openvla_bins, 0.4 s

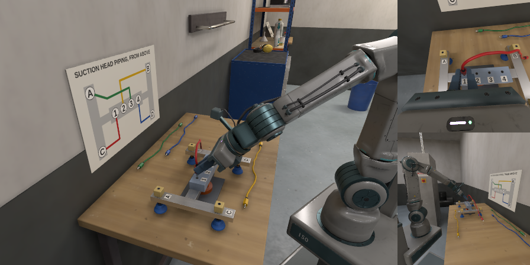R 5 96 674, -66 53 53, 33 -43 84, 14. Base. Camera 525, 0 -89 -46

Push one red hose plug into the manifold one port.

127 136 132 128 128 128 0 128 128 128
